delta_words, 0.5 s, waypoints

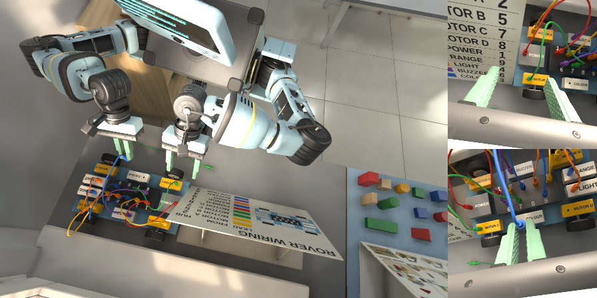R -254 644 251, -3 87 -49, -98 8 20, 12. L -88 635 203, -16 85 -51, -96 0 29, 65. Base. Camera 1565, 4 92 39, 100 -5 0

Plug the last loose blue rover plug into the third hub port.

R right 20 down 72 near 19 tipnear 4 ccw 4 tipleft 5 close 12 L right 68 down 6 near 3 tipaway 0 B500500500
